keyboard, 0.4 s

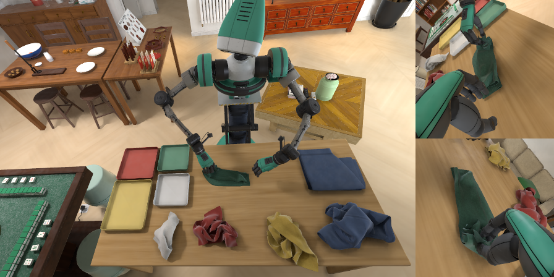R -88 1073 604, 1 100 -3, 60 -3 -80, 4, tips 16 39 124, 21 59 125, 4 58 125, -13 53 121, -28 55 109. L 210 1014 545, 0 100 0, 100 0 -1, 44, tips 15 -17 124, 21 -76 125, 4 -77 125, -12 -76 122, -28 -79 109. Base. Camera 1108, -7 79 61, 100 9 0

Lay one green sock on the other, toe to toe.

R> d5 r17 s6 i4 q6 j3 x4
